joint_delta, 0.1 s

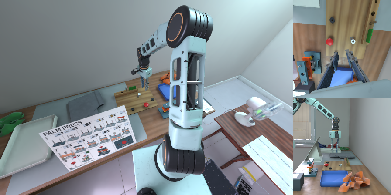R joints 16 39 25 94 -19 52 -105, 557 14 172, -1 0 -100, 86 51 -1, 30. Torso joints 406. Base. Camera -6 119 736, 62 -13 -78, -21 -98 0

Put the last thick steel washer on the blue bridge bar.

R459549501453481496503500
